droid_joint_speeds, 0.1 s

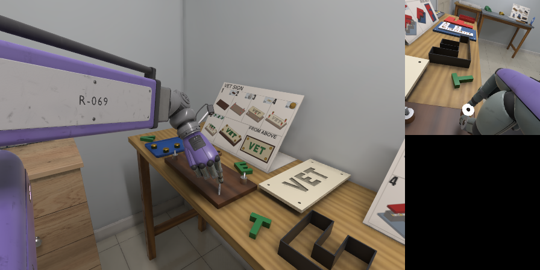R joints -31 77 40 -38 -95 152, 532 126 80, 36 -13 -92, -35 -94 0, 0, tips 17 32 122, 16 60 122, 7 33 70, -8 29 65, -17 31 56. Torso joints 701. Base. Camera 186 -230 391, 59 73 -36, 78 -62 2

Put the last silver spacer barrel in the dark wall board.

[0.00, -0.06, 0.011, 0.00, 0.04, 0.04, 1.00, 0.000, 0.000, 0.000, 0.000, 0.000, 0.000, 0.000, 0.000, 0.000, 0.000, 0.000, 0.000, 0.000, 0.000, 0.000, 0.000, 0.000, 0.000, 0.00]
